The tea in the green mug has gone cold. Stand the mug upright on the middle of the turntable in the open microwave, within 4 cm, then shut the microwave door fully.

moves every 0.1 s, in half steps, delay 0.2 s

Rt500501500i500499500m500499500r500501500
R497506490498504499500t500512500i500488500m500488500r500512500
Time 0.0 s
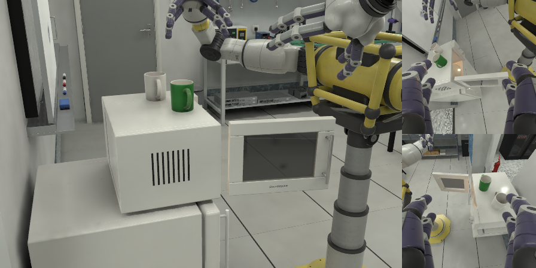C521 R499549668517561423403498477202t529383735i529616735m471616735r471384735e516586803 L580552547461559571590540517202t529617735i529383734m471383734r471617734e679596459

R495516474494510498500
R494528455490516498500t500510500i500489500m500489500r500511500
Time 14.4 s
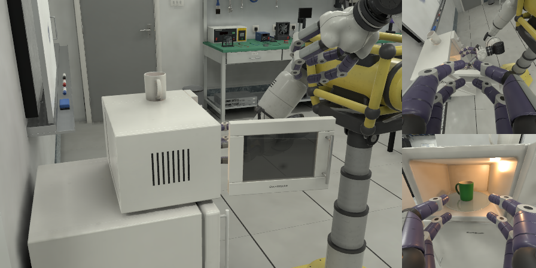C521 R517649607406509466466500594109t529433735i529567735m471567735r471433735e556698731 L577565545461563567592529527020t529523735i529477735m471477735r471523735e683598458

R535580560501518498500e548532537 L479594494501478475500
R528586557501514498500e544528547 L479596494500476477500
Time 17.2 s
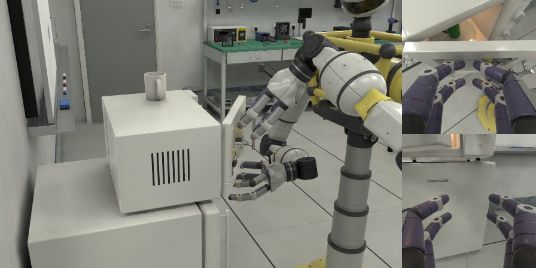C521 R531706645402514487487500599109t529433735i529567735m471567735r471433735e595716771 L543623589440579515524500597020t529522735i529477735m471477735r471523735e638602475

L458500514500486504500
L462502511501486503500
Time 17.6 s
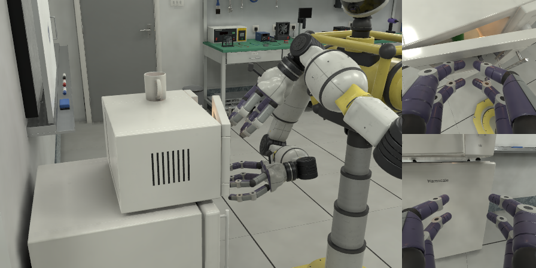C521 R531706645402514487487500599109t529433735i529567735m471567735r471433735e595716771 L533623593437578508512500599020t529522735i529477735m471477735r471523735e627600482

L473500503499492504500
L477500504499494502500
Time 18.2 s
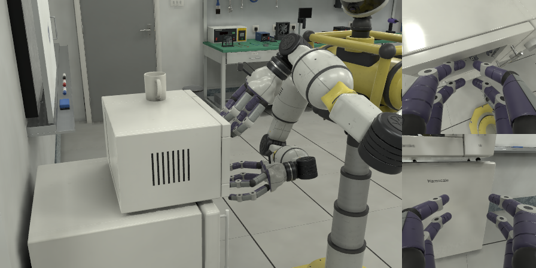C521 R531706645402514487486500599109t529433735i529567735m471567735r471433735e595716771 L525623594436577502503500600019t529522735i529478734m471477735r471523735e619599488

hold
L500500500i500498501
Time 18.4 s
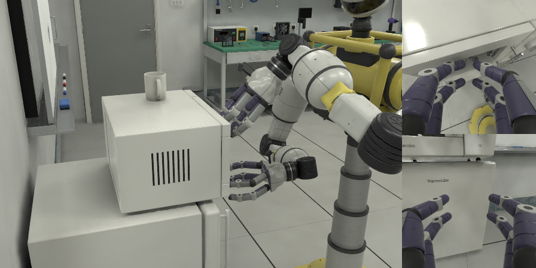C521 R531706645402514487486500599109t529433735i529567735m471567735r471433735e595716771 L525623594436577501503500600018t529522735i529478734m471477735r471523735e619599489

L519494505
L545486511
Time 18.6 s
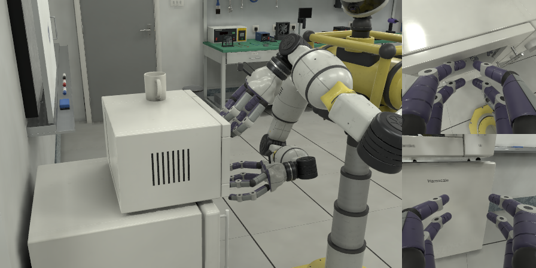C521 R531706645402514487486500599109t529433735i529567735m471567735r471433735e595716771 L525623594436576501502500600018t529522735i529478734m471477735r471523735e618599489

L572474514
L584468515
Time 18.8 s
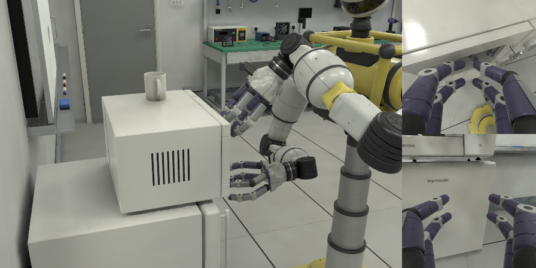C521 R531706645402514487486500599109t529433735i529567735m471567735r471433735e595716771 L528622594435576502503500600020t529522735i529477735m471477735r471523735e619599489

L587462513i500501500
L581460507
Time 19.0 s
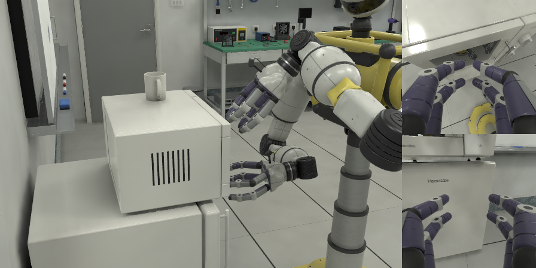C521 R531706645402514486486500599109t529433735i529567735m471567735r471433735e595715771 L534620595435576502503500600020t529522735i529477735m471477735r471523735e619597488

L563466502e514442490
L544476502e522428487
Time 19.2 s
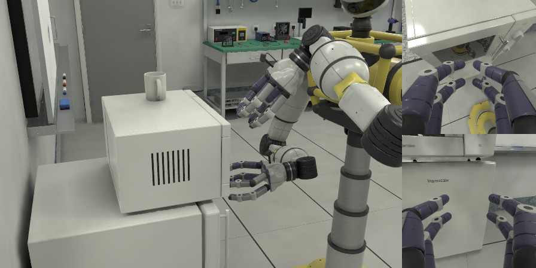C521 R531706645402514486486500599109t529433735i529567735m471567735r471433735e595715771 L545614597434575502503500600020t529522735i529477735m471477735r471523735e620594487

L523486502e514452492
L508496501e505480498
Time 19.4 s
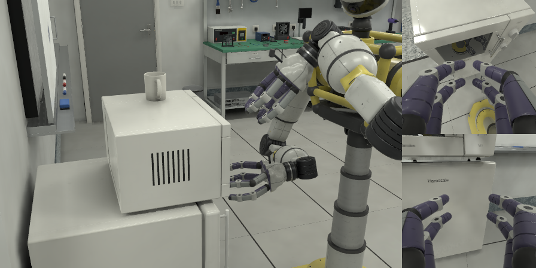C521 R531706645402514486486500599109t529433735i529567735m471567735r471433735e595716771 L551611597434575502502500600019t529522735i529478735m471477735r471523735e622588486

L501502498e500498500
hold
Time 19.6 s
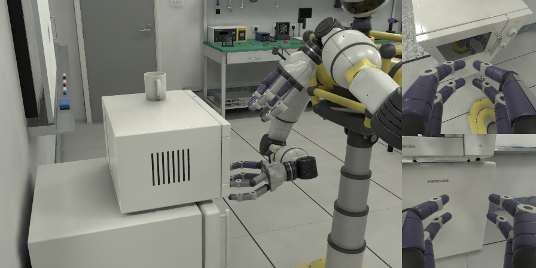C521 R531706645402514486486500599109t529433735i529567735m471567735r471433735e595715771 L553610598434575501503500600019t529522735i529478735m471477735r471523735e624583485

hold
hold
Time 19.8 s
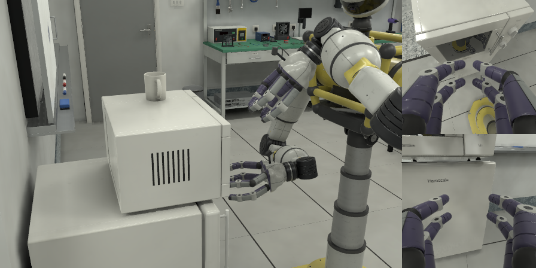C521 R531706645402514487486500599109t529433735i529567735m471567735r471433735e595716771 L553610598435576502503500600019t529522735i529478735m471477735r471523735e624582485

hold
hold
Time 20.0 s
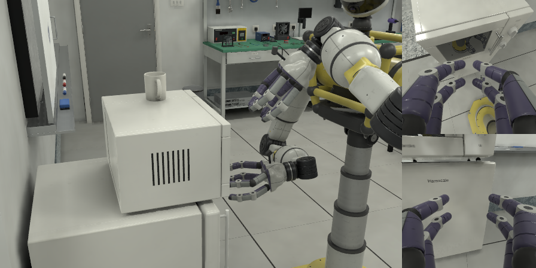C521 R531706645402514487486500599109t529433735i529567735m471567735r471433735e595715771 L553610598435576502503500600019t529522735i529478735m471477735r471523735e624582485

hold
hold
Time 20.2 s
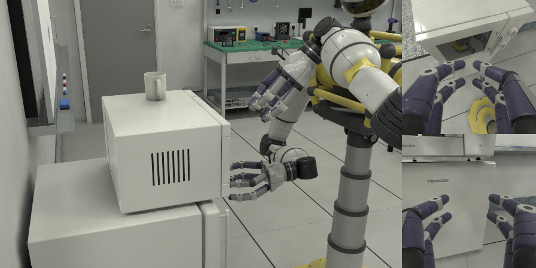C521 R531706645402514487486500599109t529433735i529567735m471567735r471433735e595715771 L553610598435576502503500600019t529522735i529478735m471477735r471523735e624582485

hold
hold
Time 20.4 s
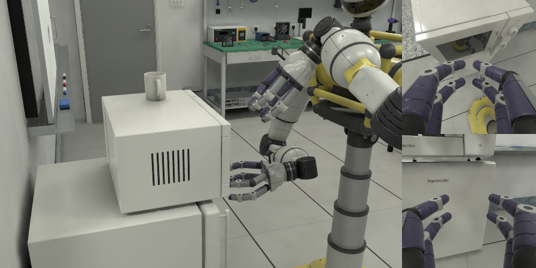C521 R531706645402514487486500599109t529433735i529567735m471567735r471433735e595715771 L553610598435576502503500600019t529522735i529478735m471477735r471523735e624582485

hold
hold
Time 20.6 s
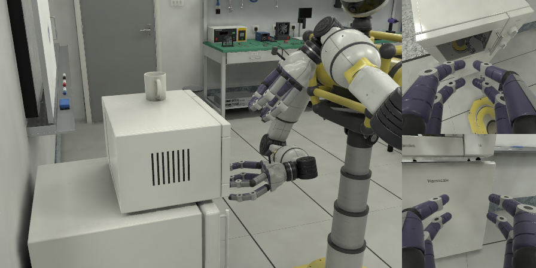C521 R531706645402514487486500599109t529433735i529567735m471567735r471433735e595715771 L553610598435576502503500600019t529522735i529478735m471477735r471523735e624582485

hold
hold
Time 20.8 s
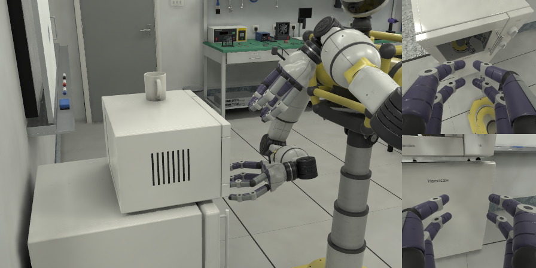C521 R531706645402514487486500599109t529433735i529567735m471567735r471433735e595715771 L553610598435576502503500600019t529522735i529478735m471477735r471523735e624582485

hold
hold
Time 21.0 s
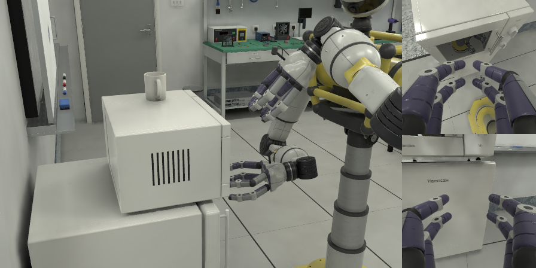C521 R531706645402514487486500599109t529433735i529567735m471567735r471433735e595715771 L553610598435576502503500600019t529522735i529478735m471477735r471523735e624582485

done
